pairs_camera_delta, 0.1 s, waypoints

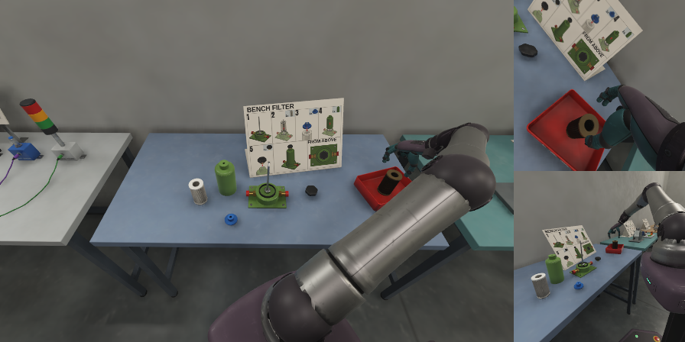R 516 -18 832, 1 68 73, -48 -64 60, 73, tips 15 3 124, 24 91 126, 6 91 125, -10 40 66, -21 39 59. Base. Camera 743, 0 -68 -73

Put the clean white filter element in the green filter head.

position x=-73 y=-29 z=-37 rotation rx=+0.0 ry=-4.6 rz=-4.6 thumb thumb_x=+0 thumb_y=+0 thumb_z=+0 index index_x=+0 index_y=+1 index_z=+0 middle middle_x=+0 middle_y=+1 middle_z=+0 ring ring_x=+0 ring_y=+0 ring_z=+0 little little_x=+0 little_y=+0 little_z=+0 | base forward=+0 left=-1 turn_left=+0.0
